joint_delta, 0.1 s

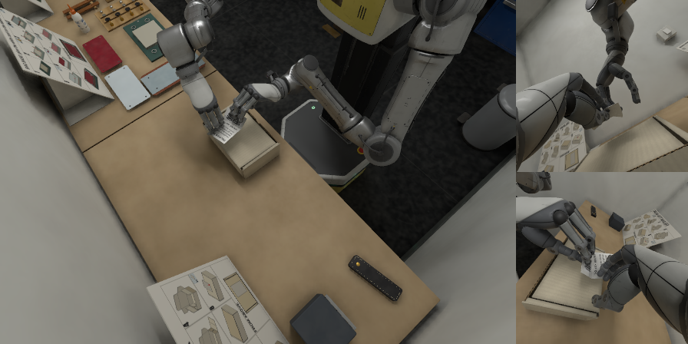R joints 45 36 -38 111 73 -77 -12, 593 -61 939, -4 3 -100, 22 97 2, 39, tips 14 23 134, 25 79 135, 7 78 135, -11 80 131. L joints 24 21 -63 128 118 80 -113, 541 -17 947, 88 -2 -47, -47 1 -88, 0, tips 18 -46 133, 25 -57 135, 6 -55 134, -11 -51 129. Torso joints 740. Base. Camera 775 445 1654, -21 -34 -91, -78 62 -5

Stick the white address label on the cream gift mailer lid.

R505457466480455517517501t499500500i500500500m500502500r500500500 L479503479492470495520500t492476489i497517492m500508496r500500500 B500500500
